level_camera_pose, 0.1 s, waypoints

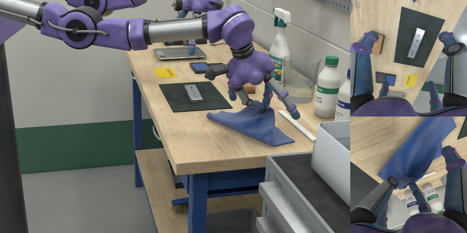R 251 504 1310, 37 90 23, 68 -43 59, 1, tips 0 -7 179, 116 0 177, 1 13 179, -116 0 177. L 94 408 1652, 0 100 0, -34 0 -94, 195, tips 0 110 179, 110 0 179, 0 -110 179, -110 0 179. Camera 1494, 0 38 92, 100 -1 0
R563626578537590523568457559001t500500500i500500500m500500500r500500500 L524602663500600500466500406195t500500500i500500500m500500500r500500500

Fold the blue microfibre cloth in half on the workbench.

R567628573543587523570452553000t500521486m499469480 L523602663500600500466500406195
